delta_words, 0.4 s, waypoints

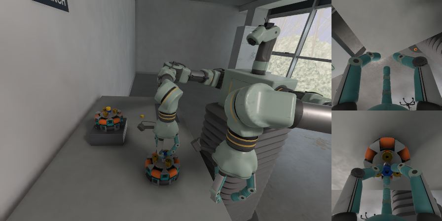R 20 404 500, -1 100 0, 39 0 92, 22, tips 0 -18 146, 17 10 146, -17 10 146. L 172 343 284, 0 100 0, -15 0 99, 34, tips 0 25 146, 21 -12 146, -22 -13 146. Base. Camera 513, 3 41 91, 100 -7 0

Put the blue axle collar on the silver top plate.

R down 11 close 15t500510496i487493493m514493493 L right 0 open 1t500500500i500500500m500500500 B500500500
